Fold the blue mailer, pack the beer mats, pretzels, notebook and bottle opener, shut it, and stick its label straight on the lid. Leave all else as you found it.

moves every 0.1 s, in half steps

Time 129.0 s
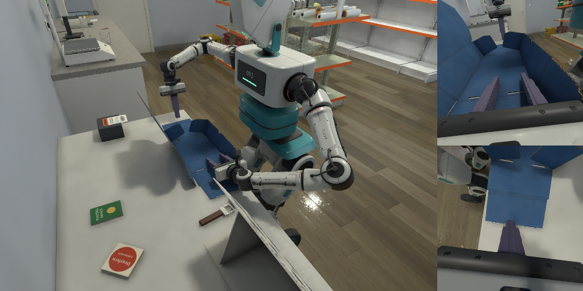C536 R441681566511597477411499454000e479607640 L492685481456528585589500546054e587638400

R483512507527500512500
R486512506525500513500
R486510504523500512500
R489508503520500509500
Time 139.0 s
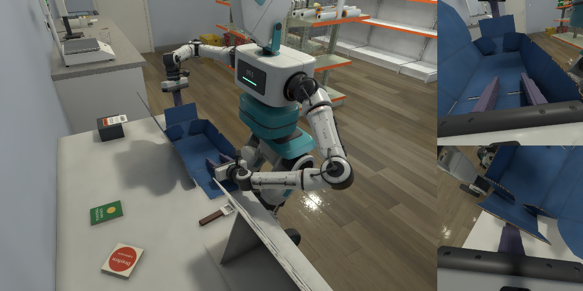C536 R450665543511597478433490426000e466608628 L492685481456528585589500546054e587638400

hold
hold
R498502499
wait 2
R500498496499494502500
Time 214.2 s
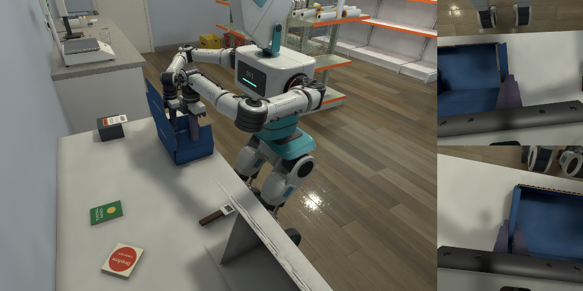C536 R441683540499600500547501411008e455610613 L473656476501600500551499414000e522598419

L494498506498514499500
L495500504498508499500
hold
L497502501500502500500
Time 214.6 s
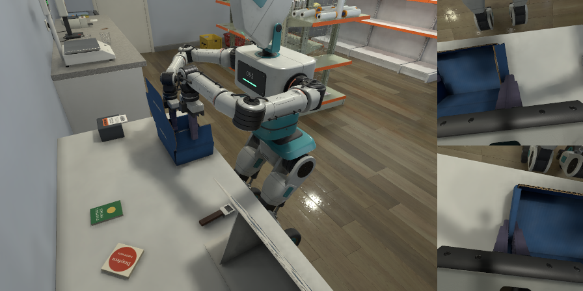C536 R441683540499600500547501411008e455610613 L473656477501600499546498411000e520597421

L498502499
hold
L497502501500500500540
L496502503500500500540
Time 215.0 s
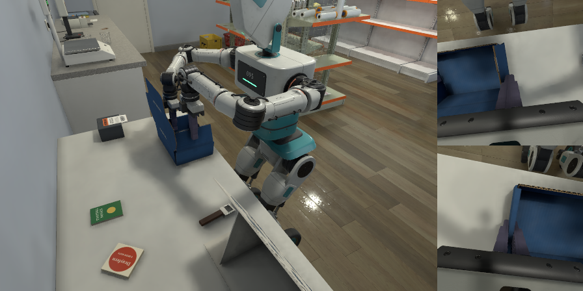C536 R440683540499600500547501411008e455610613 L473656477501600499546498411000e520598421

R505524498502500496500 L495502504500500500540
L495504504501500498540
L494506506501500498540
L494508506500500500540
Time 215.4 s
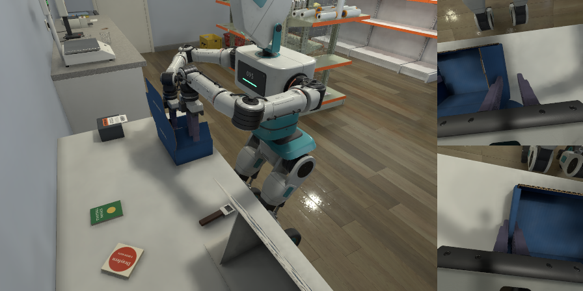C536 R440683540499600500547501411008e455610613 L472656478501600499546498411047e519598422

L493510508500500500526
L493510508
L491510509
L491512509
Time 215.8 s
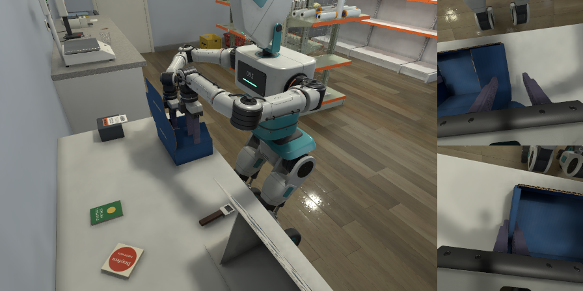C536 R440683540499600500546501411008e455610613 L471658480501600499546498411062e518598423

L493514510
L493514508
L493514508
L493516508
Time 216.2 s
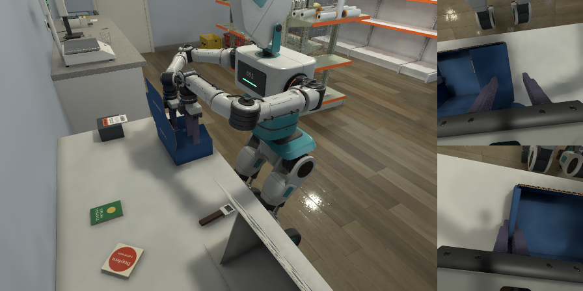C536 R440683540499600500546501411008e455610613 L471660482501600499546498411062e517600425

L494516506
L497514505
L497514505
L496516507
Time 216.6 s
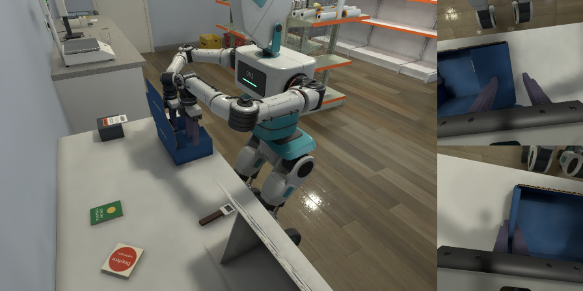C536 R440683540499600500546501411008e455610613 L470663483501600499546498411062e516601425

L495514509e497498505
L495510509
L494508506
L495506504
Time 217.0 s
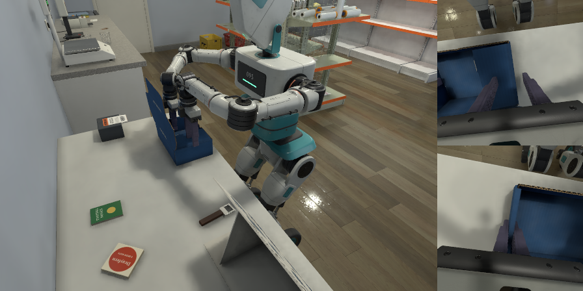C536 R440683540499600500546501411008e455611613 L470665484501600499546498411062e516601427

hold
hold
hold
L497504501
L494508503
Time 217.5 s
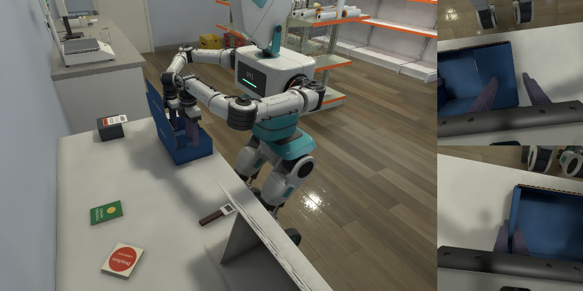C536 R440683540499600500546501411008e455611613 L469665485501600499546498411062e515601427

L492510507
L492510507
L494512506
L495512504
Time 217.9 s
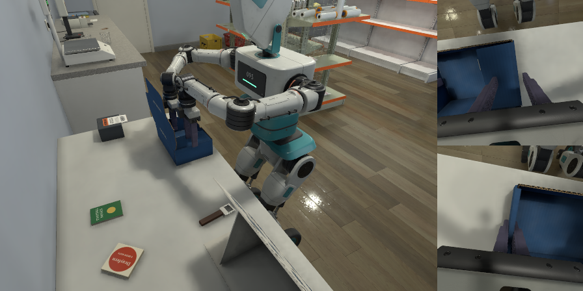C536 R440683540499600500546501411008e455611613 L468667486501600499546498411062e514602428

L496512503
L497514501
L497514501
L499514502
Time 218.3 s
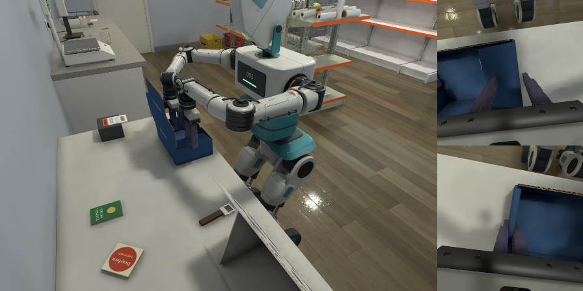C536 R440683540499600500546501411008e455611613 L468669487501600499546498411062e514603429

L499516502
L500516500
L498514499
L499514497
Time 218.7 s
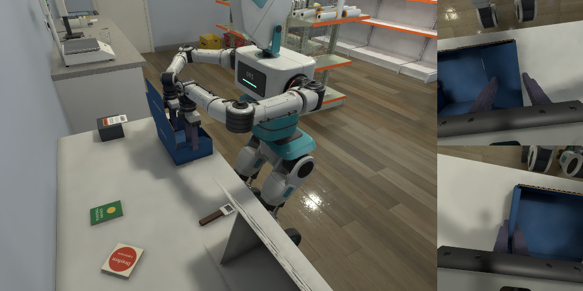C536 R440683540499600500546501411008e455611613 L468672487501600499546499411062e514605429

L499514497
L499514497
L498514499
L498516499
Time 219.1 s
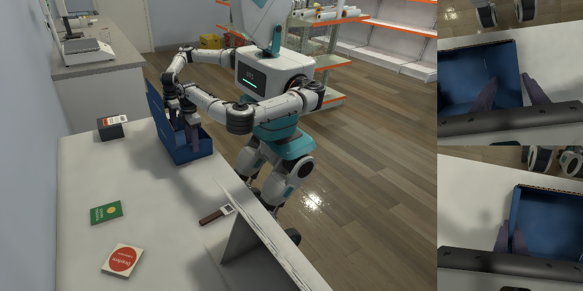C536 R440683540499600500546501411008e455611613 L469674487501600499546499411062e514606428

L498516499
L496516498
L496516498
L496516498
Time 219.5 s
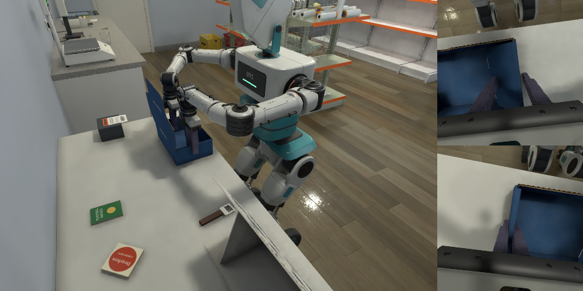C536 R440683540499600500546501411008e455611613 L469677487501600499546499411062e514607428

L499516497
L500516496
L500514491
L500512491
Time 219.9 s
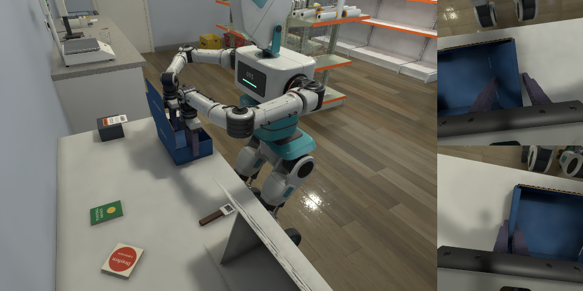C536 R440683540499600500546501411008e455611613 L469679486501600499546499411062e515609428

L500512491
L503510490
L503510490
L503508490
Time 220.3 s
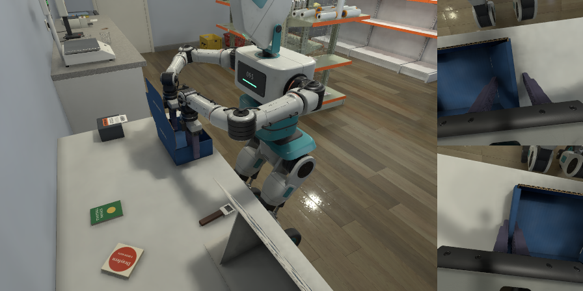C536 R440683540499600500546501411008e455611613 L470681484501600499546499411062e516610426

L503508490
L503508490
L503508490
L501508494
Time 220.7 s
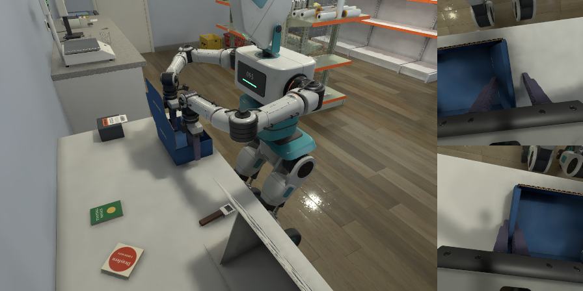C536 R440683540499600500546501411008e455611613 L471682482501600499546499411062e517610425

hold
hold
L499502497498500499460
L499502497500500500460
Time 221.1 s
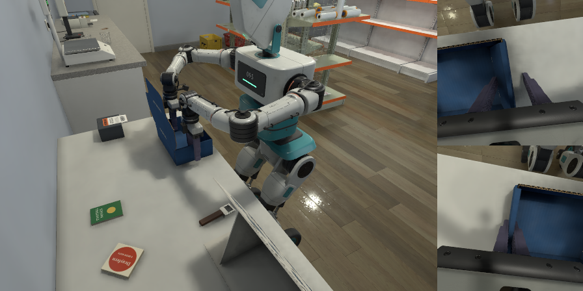C536 R440683540499600500546501411008e455611613 L471682482501600499546498411062e517611425

L498502499500500500460
L498502499498500499460
R504524502 L500502496499500497463
hold
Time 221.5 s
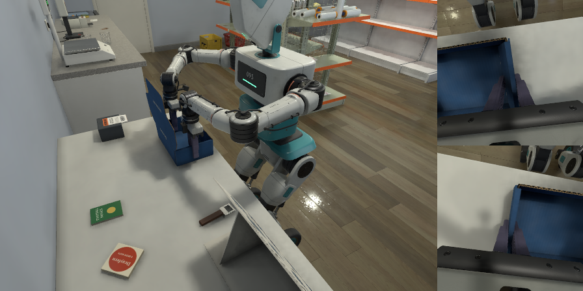C536 R441683539500600500547500412008e455611613 L470682483500600501546501411025e517611424

hold
R502526505
hold
L495506504496500498500
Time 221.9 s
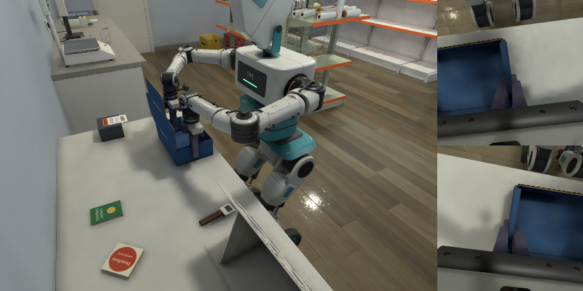C536 R441683539499600500547501412008e455611613 L471682481501600500546499411008e518611424

hold
hold
L495506504498500499506
hold
hold
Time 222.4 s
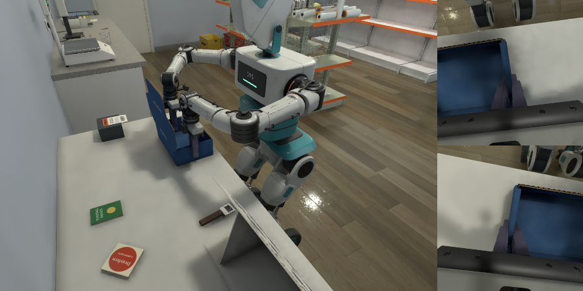C536 R441683539499600500547500412008e455611613 L471682481501600499546499411009e518611424

L495510504
L495512504
L495516504
L494520506
L494522506
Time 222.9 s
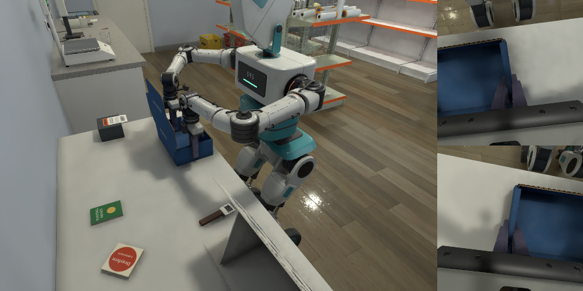C536 R441683539499600500547501412008e455611613 L471682481501600499546499411009e517611424

L494524506
L495528504
L497530505
L496532507
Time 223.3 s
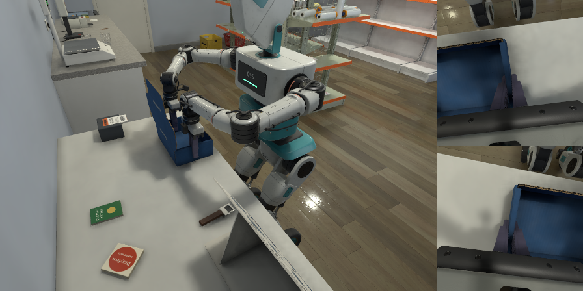C536 R441683539499600500547501412008e455611613 L471682481500600499546499411009e518611424

R502528505 L496534507499500497506
hold
hold
hold
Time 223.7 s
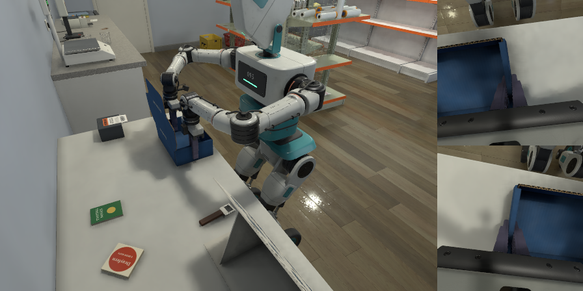C536 R441683539499600500547500412008e455611613 L471683481500600499546499411010e517611424

hold
hold
R504520505 L497518505
R505514503 L495514504
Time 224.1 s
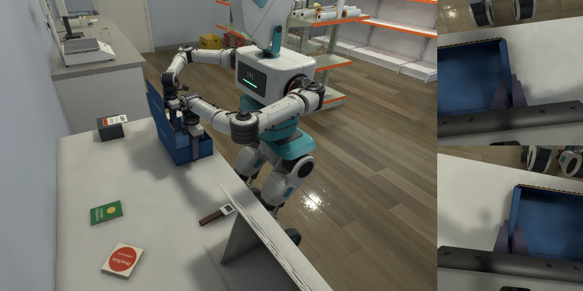C536 R441683539499600500547500412008e455611613 L471684481500600499546499411009e518612424

R507506499 L497508501498500499500e499494502
R511500492 L498504495
R516498479 L504502484
R521496466 L512500473
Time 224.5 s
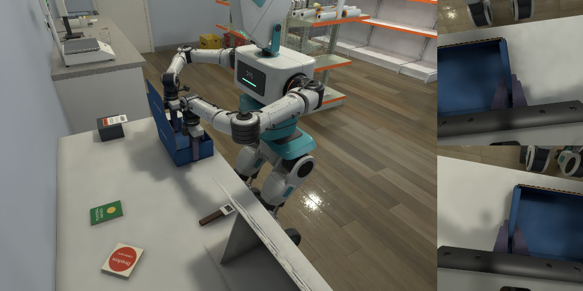C536 R442683537500600501546501411008e454610611 L472683479501600499546499411009e519611422

R525494457 L517500464
R528496452 L521500457
R528498452 L521502457
R526500455 L519504460
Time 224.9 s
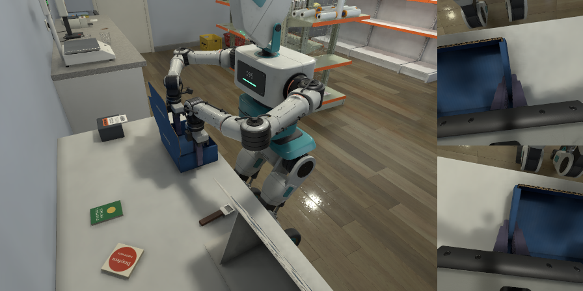C536 R447683527500600501546501411008e450611603 L477683469501600500546499411009e526611415

R525502457 L518504462
R525502457 L517504464
R525502459 L517506464e521492482
R523502462 L515508467
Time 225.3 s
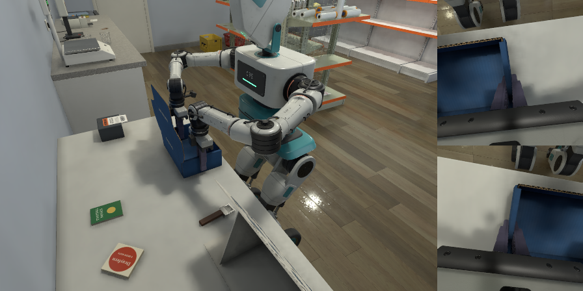C536 R452683519499600501546501411008e448612595 L481684461500600499546499411009e532610409

R519502469 L512508473
R515502476 L510508481498498499500
R512502486 L506508489
hold
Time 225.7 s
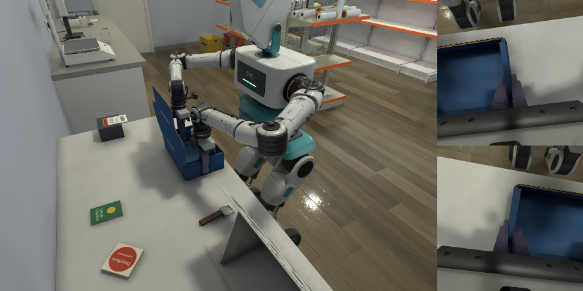C536 R453683516499600500546501411008e447613590 L483684458500600499546499411009e536610406

hold
R500500500500500500500 L500500500500500500500
hold
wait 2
R500500500500500500525 L498500499500500500525
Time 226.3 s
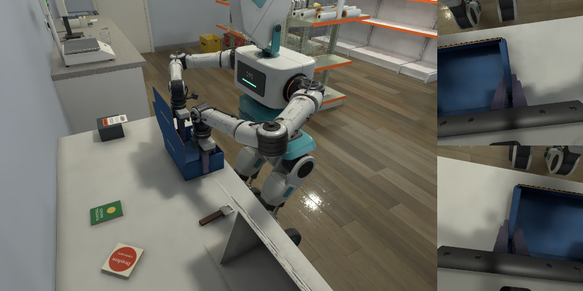C536 R453683516499600500546500411008e447613590 L483684458500600499546499411009e536610406

hold
hold
hold
hold
hold
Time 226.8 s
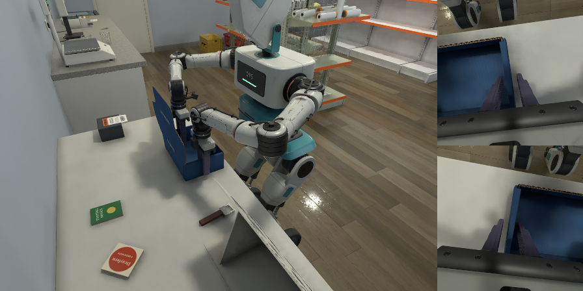C536 R453683516499600500546500411033e447613591 L483684458500600499546499411034e536610406

hold
hold
R501502498501498498500 L502500501498498499500
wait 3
R500498500 L500498500
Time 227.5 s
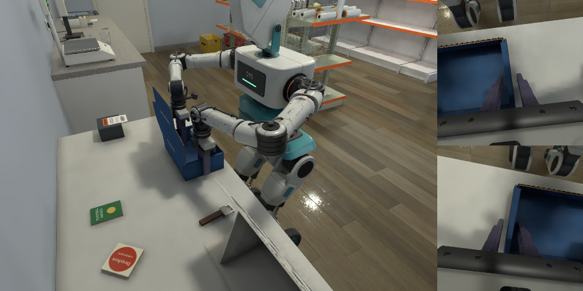C536 R453684515500600501547501411033e447613590 L483684458500600498547498412034e536609406

R500488500e500490500 L500488500e500488500
R500474500e500474500 L500474500e500474500
R500462500e500462500 L502462501e500462500
R500452500501500498500e500456500 L502452501e500456500
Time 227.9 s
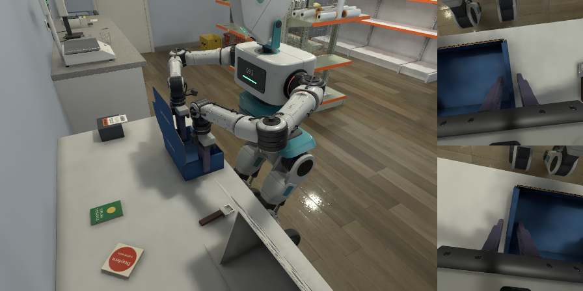C536 R453678515500600501547501411033e447608590 L483678458500600498547498412034e536604406

R500450500e500454500 L500450500e500454500
R500454500e500456500 L500454500e500456500
R500456500e500456500 L500456500e500456500
R500456500e500456500 L500458500e500456500
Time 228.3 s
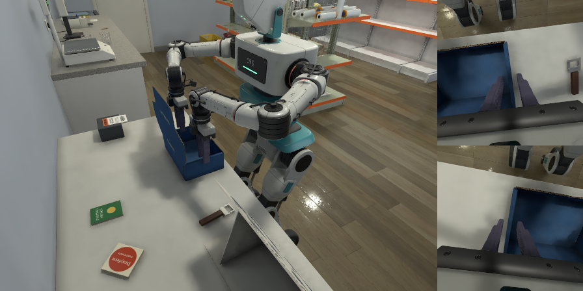C536 R453667515501600501547500411033e447598590 L483667458500600498547498412034e536594406

R500458500e500456500 L500460500e500458500
R500458500e500456500 L500458500e500456500
R500458500e500456500 L500456500e500456500
R500462500e500458500 L500462500e499458502
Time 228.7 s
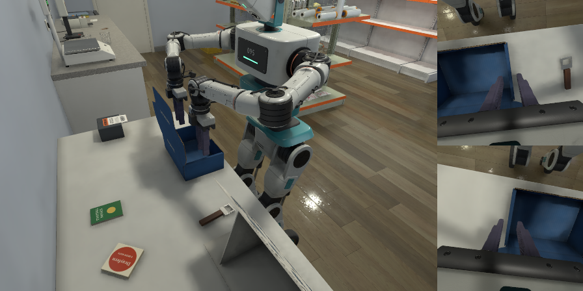C536 R453657515501600501547500411033e447588590 L483657458500600498547498412034e536584406

R500476500e502468501 L500476500e498468499
R501490498 L500490500
hold
R500500500
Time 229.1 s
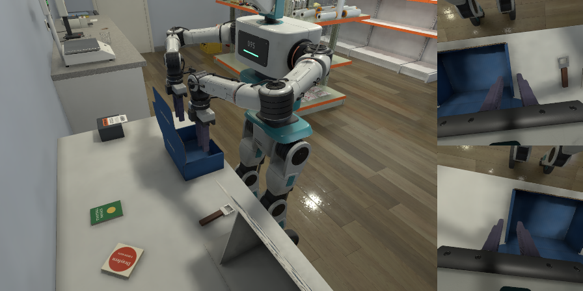C536 R454654515501600501547501411033e447584590 L483654458500600498547498412034e536580406

hold
hold
hold
B500500497
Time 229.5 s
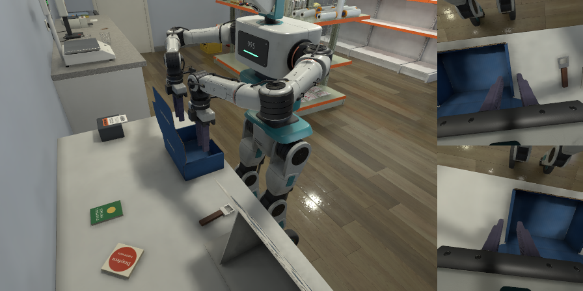C536 R453654515501600501546501411033e447584590 L483654458500600498547498412034e536580406

B500500491
B500500484
B500500478
R499500502 B500500472
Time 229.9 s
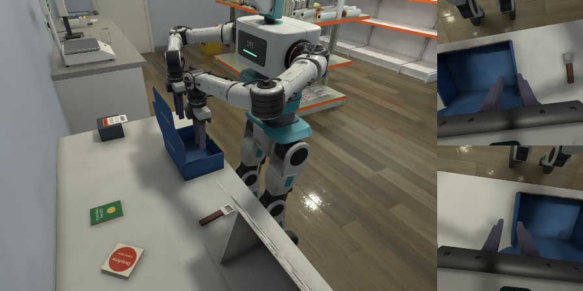C536 R453654522501600501541501409033e450584595 L479654462500600498542498409034e530580407

B500500465
L499500502 B500500459
B500500454
B500500450
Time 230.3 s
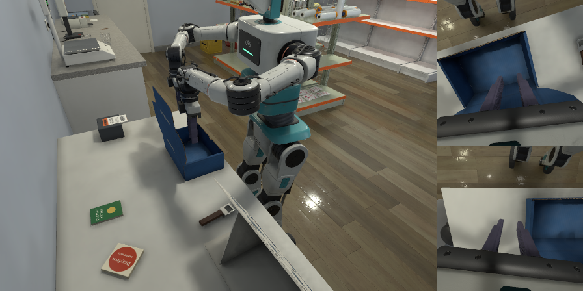C536 R453654536501600501529500404033e459584608 L471654474500600498529498404034e515580412

B500500445
B500500440
R501500502 B500500435
L498500502 B500500431
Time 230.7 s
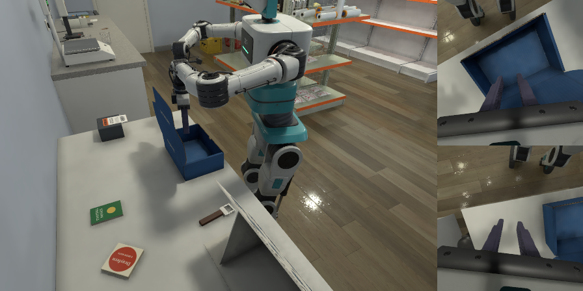C536 R456654557501600501510500401033e476584626 L462654493500600498510498401034e495580423

B500500428
B500500425
B500500423
B500500421
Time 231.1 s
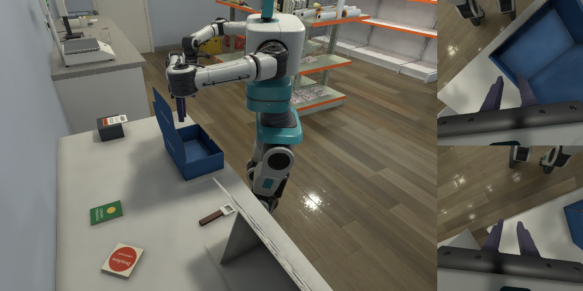C536 R466654582501600500487500401033e501584644 L456654518499600498487498401034e472580442

B500500419
B500500418
B500500418
B500500418
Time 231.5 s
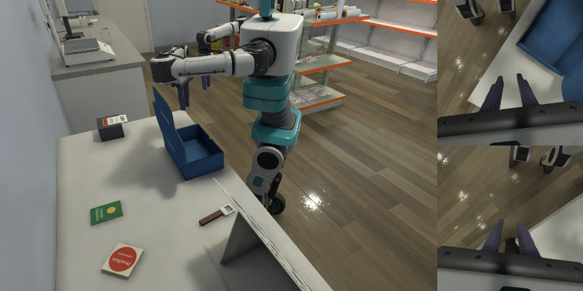C536 R483654604501600500462500408033e532584656 L457654545499600498462498408034e453580468

B500500418
B500500419
B500500421
B500500423
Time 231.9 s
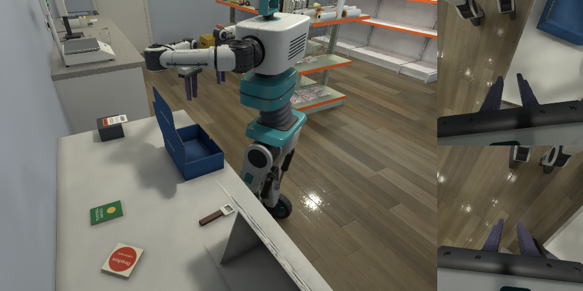C536 R504654622501600500440500420033e565584660 L464654571499600499440498420034e441580497

B500500425
B500500428
B500500432
B500500436
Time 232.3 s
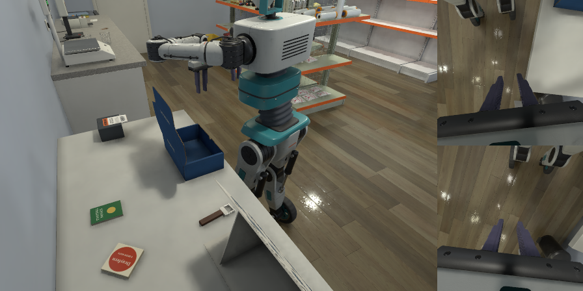C536 R526654633501600499424500435033e594584656 L476654591498600499424498435034e437580525

B500500440
B500500444
B500500449
B500500455
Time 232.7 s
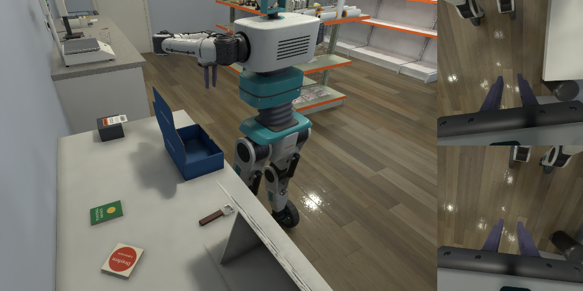C536 R544654637501600499414500449033e616584648 L488654605498600499414498449034e439580547

R498500499 L499500497 B500500461
B500500466
B500500472
B500500478
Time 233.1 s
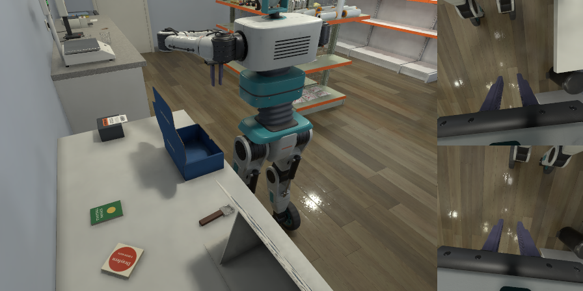C536 R555654638501600499409500458033e628584642 L496654612498600500410498457034e441580560

B500500485
R497500501 L498500499 B500500491
B499500497
B495500500
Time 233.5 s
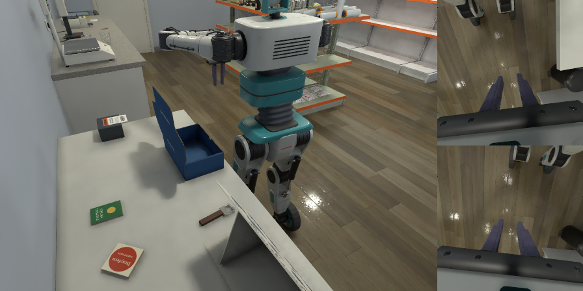C536 R557654639501600499409500460033e632584640 L497654613498600500409498460034e442580564

B487500500
B478500500
B470500500
B462500500
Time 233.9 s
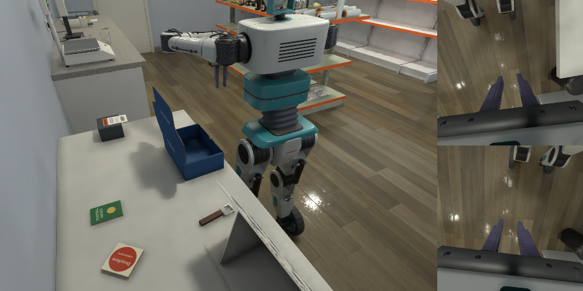C536 R561654629501600499409501460033e635584632 L502654603498600500409498460034e446580556

B456500500
B450500500
B444500500
B440500500
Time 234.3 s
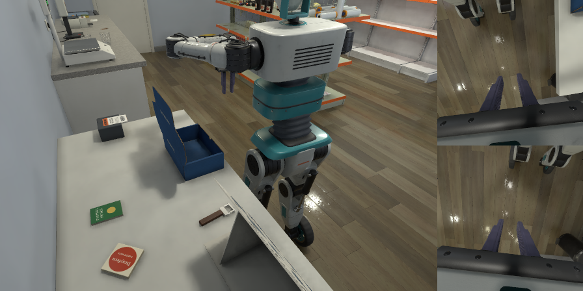C536 R571654607501600499409501460033e644584612 L511654582498600500409498459034e455580536

B437500500
B434500500
B432500500
B431500500
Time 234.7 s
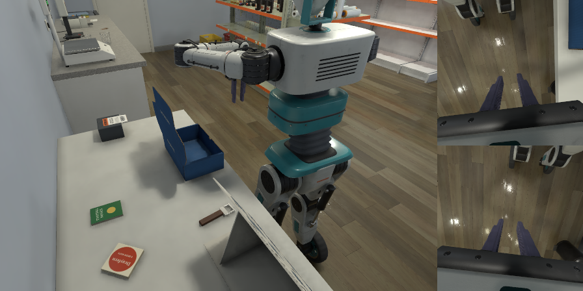C536 R583654580501600499409501460033e656584585 L524654554498600500409498460034e467580509

B432500500
B434500500
B436500500
B439500500
